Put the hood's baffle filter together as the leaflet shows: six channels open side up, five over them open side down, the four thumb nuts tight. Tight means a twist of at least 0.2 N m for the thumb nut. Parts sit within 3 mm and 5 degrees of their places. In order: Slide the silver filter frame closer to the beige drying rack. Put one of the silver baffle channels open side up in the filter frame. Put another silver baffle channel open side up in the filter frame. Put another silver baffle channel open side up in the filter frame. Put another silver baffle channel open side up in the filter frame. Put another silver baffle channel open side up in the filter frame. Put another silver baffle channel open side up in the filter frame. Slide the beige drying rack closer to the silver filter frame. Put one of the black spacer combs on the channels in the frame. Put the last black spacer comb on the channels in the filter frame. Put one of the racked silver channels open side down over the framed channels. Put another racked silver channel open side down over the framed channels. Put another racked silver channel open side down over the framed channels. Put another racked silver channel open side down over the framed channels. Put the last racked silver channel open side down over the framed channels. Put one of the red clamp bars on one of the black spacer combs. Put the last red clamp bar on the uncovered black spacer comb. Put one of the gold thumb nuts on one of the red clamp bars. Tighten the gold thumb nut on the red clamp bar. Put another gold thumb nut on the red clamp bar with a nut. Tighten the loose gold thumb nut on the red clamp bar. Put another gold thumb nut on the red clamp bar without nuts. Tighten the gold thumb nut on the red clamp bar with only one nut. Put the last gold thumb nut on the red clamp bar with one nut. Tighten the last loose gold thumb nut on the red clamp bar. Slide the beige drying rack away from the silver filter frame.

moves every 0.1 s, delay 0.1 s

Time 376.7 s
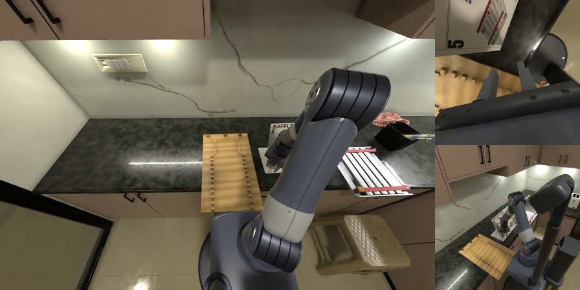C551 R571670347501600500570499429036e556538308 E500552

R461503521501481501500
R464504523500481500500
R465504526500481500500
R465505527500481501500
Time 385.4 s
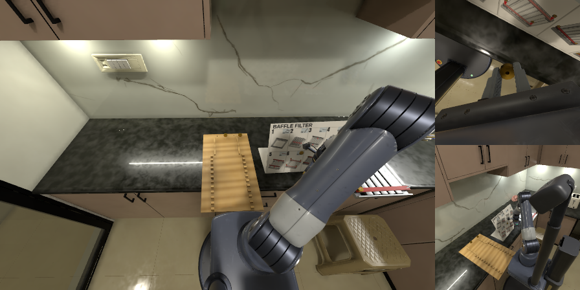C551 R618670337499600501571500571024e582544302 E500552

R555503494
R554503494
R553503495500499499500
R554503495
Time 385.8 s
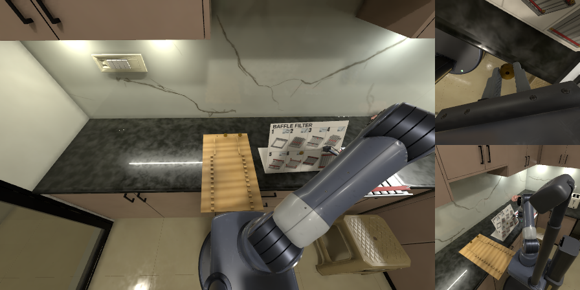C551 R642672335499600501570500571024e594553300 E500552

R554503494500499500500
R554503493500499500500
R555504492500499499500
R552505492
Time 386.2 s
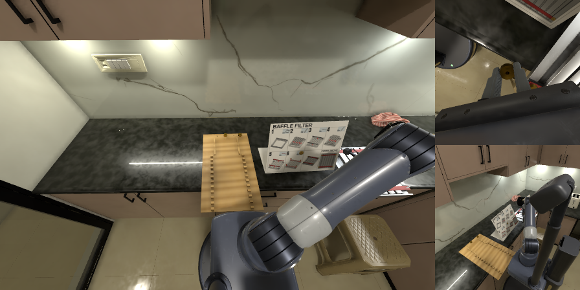C551 R663673333499600500569500572024e607566299 E500552

R548506493500499499500
R537504495
R523502497
R511500500
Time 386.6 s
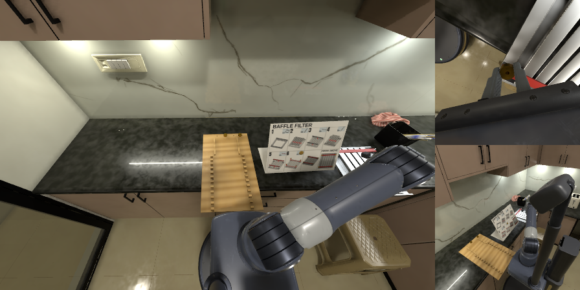C551 R687676329499600500568501573024e617583297 E500552

R503499500
hold
hold
hold
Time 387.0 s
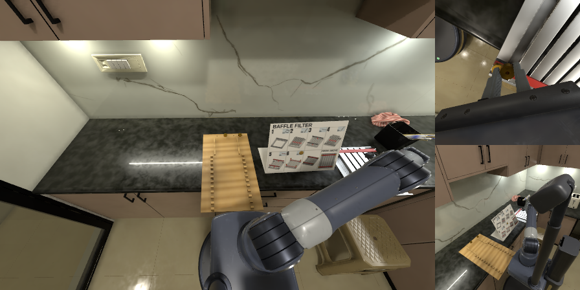C551 R690676329500600500568500573024e618586297 E500552

hold
R498499500
hold
R498499501
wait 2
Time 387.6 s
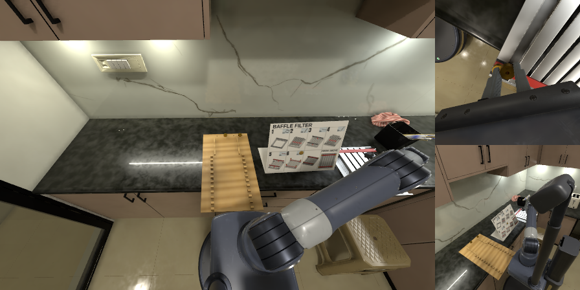C551 R689676330500600500568500573024e618586297 E500552

R499499499
B500497500
B500489500
B500476500
B500464500
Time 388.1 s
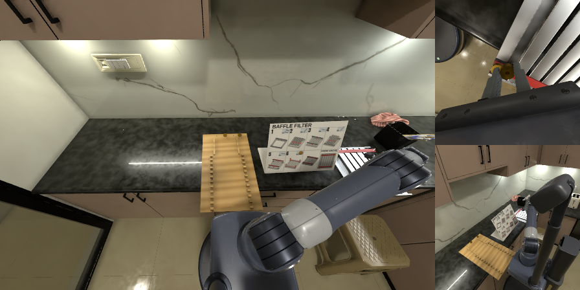C551 R690676330500600500568500573024e619586297 E500552

B500454501
B499445501
B499440501
B500438501
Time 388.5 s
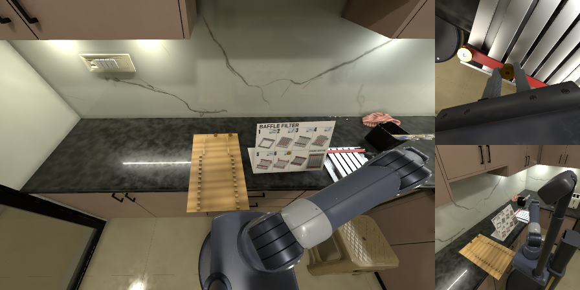C551 R690676329500600500568500573024e618586297 E500552

B500439500
B500443500
B499450501
B499459501
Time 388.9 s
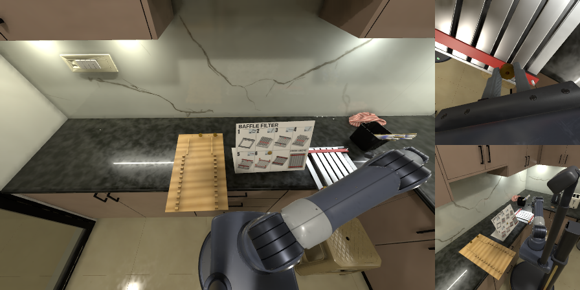C551 R689677330500600500568500573024e617586297 E500552

B500471500
B500483500
hold
hold
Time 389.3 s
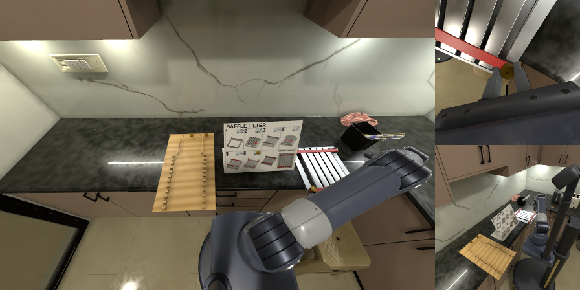C551 R689677330500600500568500573024e617585297 E500552

hold
hold
hold
hold
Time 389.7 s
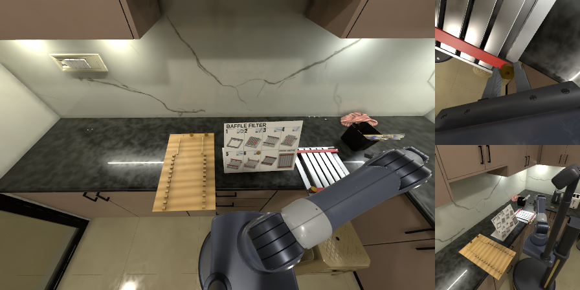C551 R689676330500600500568500573024e618586297 E500552

hold
R502503496
R505506493
R507508492
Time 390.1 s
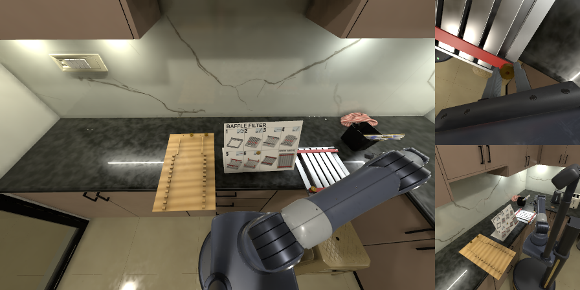C551 R690678329500600500568500573024e618586297 E500552

R506507493
R503504495
hold
hold
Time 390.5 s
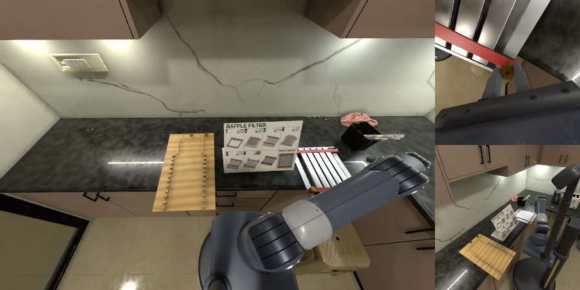C551 R693680326500600500568500573024e620590296 E500552

hold
R499500499
R500500499
R500501499
R500502499
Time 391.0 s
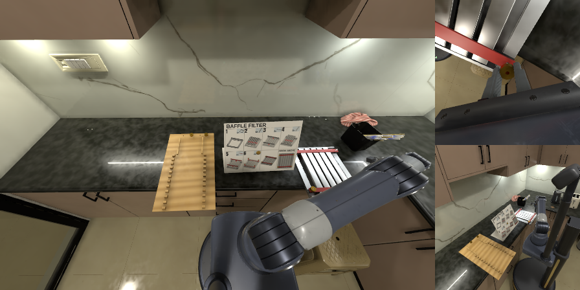C551 R693681326500600500568500573024e620590296 E500552

R499504500
R499505500
R499505500
hold
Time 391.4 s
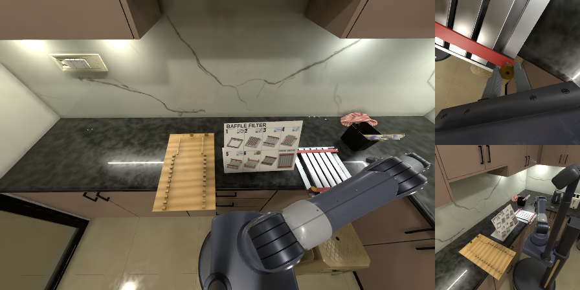C551 R693681326500600500568500573024e621591296 E500552

hold
R498501500
R498498500
R498497500
R498498500
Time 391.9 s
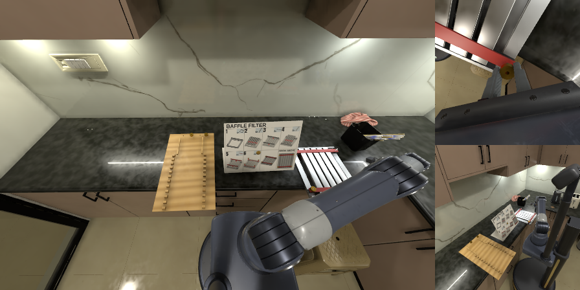C551 R693681326500600500568500573024e620591296 E500552

R498500500
R499502500
R500504500
R500505500
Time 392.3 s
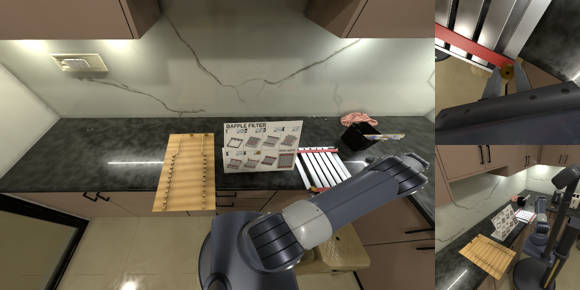C551 R693682326500600500568500573024e620591296 E500552

hold
R499500500
hold
hold
R499501500
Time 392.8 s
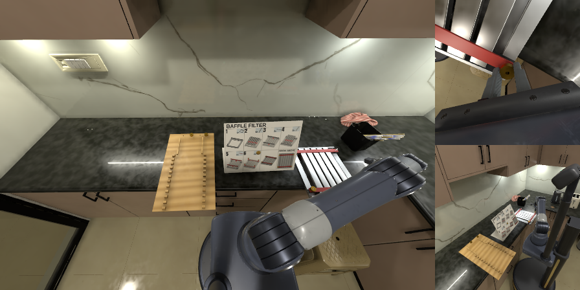C551 R693683326500600500568500573024e621592296 E500552

R499504500500503500500
R499503500500522500500
R499502500500543500500
R499502500500553500500
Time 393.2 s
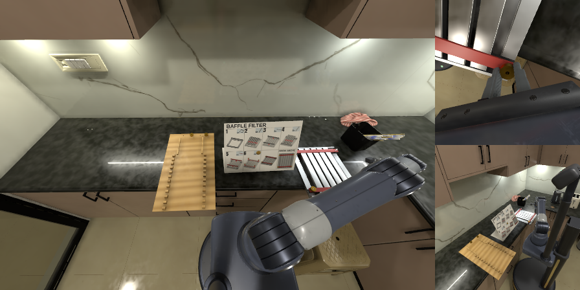C551 R693684326500600500583500556024e621593296 E500552

R500502500500554500500
R500502500500553500500
R500502500500554500500
R500502499500554500500
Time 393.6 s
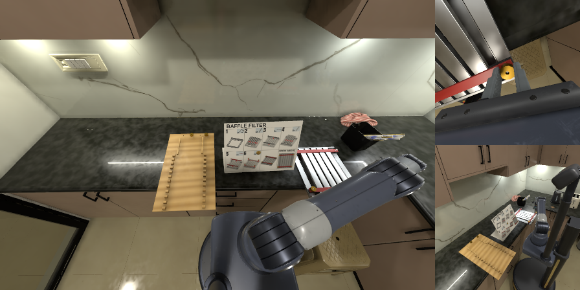C551 R693684326500600500598500479024e621593296 E500552

R500502499500554500500
R500502499500554500500
R500502499500554500500
R500502499500555500500
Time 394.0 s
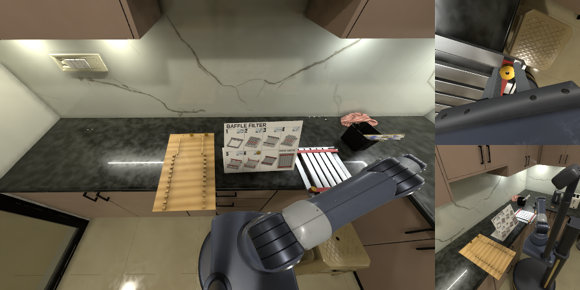C551 R693684326500600500561500421024e621593296 E500552

R500502499500555500500
R500502499500554500500
R500502499500554500500
R500502498500555500500
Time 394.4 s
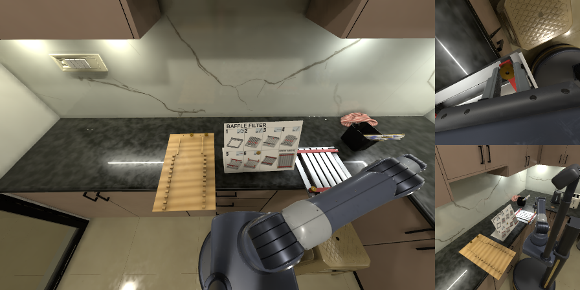C551 R693684326500600500474500403024e621593296 E500552

R500502498500555500500
R499502498500554500500
R499502498500555499500
R499502499500555500500
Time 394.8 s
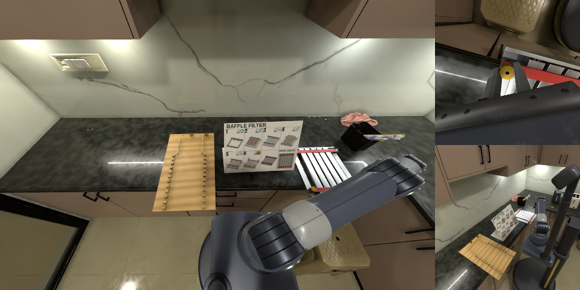C551 R693684326500600500412500453024e621593296 E500552

R499502499500555500500
R499502498500554500500
R498502498500555500500
R498502498500554500500
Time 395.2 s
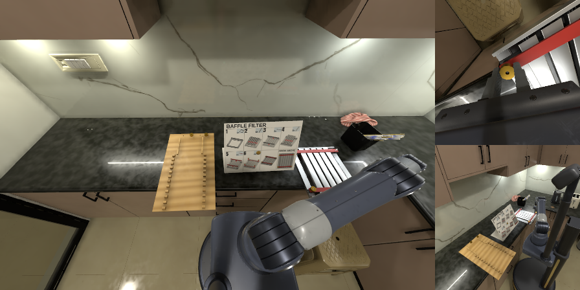C551 R693684326500600500405500532024e621593296 E500552

R498502498500550500500
R498502498500532500500
hold
hold
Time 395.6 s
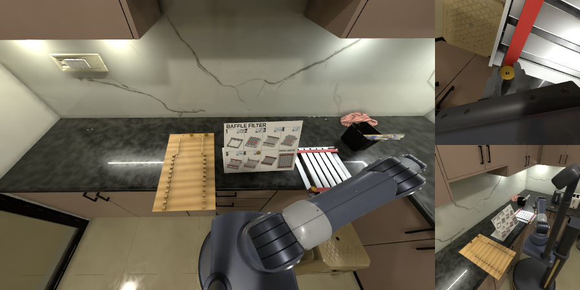C551 R693684326500600501438500579024e621592296 E500552

hold
R498502498500501500515
R498502498500501500509
R499500499500500500500
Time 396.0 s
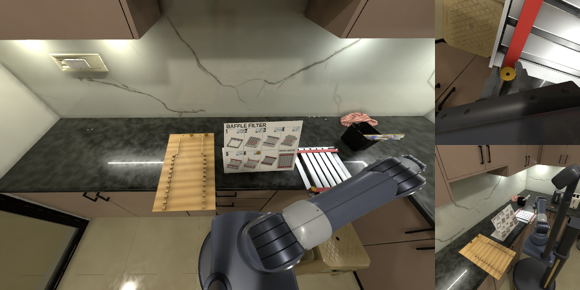C551 R692685326500600500439500579034e621592296 E500552

hold
R499499500500488500500
R499499500500466500500
R499499500500451500500
